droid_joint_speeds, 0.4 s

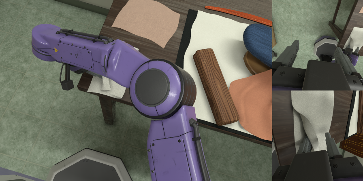R joints 102 -19 58 68 55 123 -159, 469 27 32, 18 -63 -75, 21 -72 66, 40. L joints 152 11 7 81 11 -85 30, 556 277 243, 0 0 -100, 0 -100 0, 94. Torso joints 655. Camera 198 -89 646, 36 1 -93, 27 -96 9

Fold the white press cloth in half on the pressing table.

[-0.12, 0.32, 0.30, 0.11, 0.07, -0.24, 0.25, 0.47, 0.00, 0.00, 0.00, 0.00, 0.00, 0.00, 0.00, 0.00, 0.000]
